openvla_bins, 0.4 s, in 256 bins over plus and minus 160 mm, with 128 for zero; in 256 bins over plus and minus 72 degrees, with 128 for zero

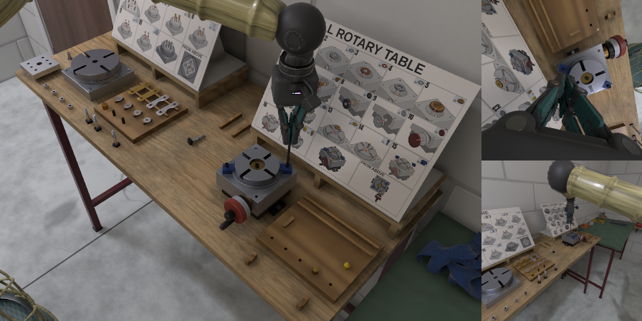R 101 -62 913, 0 70 71, -100 5 -5, 4. Base. Camera 1650, 0 -70 -71

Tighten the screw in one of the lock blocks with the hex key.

131 128 128 128 148 149 0 128 128 128
